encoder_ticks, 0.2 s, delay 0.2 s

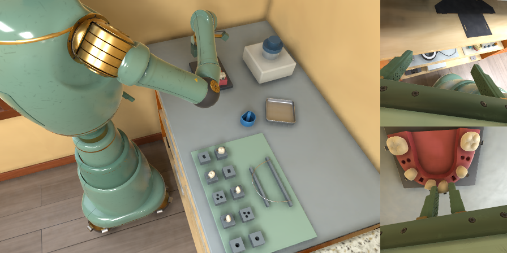R joints 40 31 -47 96 92 -125 110, 446 -205 962, 0 0 -100, -38 -92 0, 19. L joints -12 21 -36 97 -143 39 -54, 267 32 804, 32 -69 -65, -86 -50 11, 110. Torso joints 463. Base. Camera -229 -713 1787, 42 36 -83, 64 -77 -1
2509,2405,1512,3136,3094,622,3299,19,1916,2285,1638,3152,419,2489,1437,110,463,0,0,2048

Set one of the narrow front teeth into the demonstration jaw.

2509,2404,1512,3135,3093,623,3298,34,1916,2285,1638,3152,419,2489,1437,110,463,0,0,2048
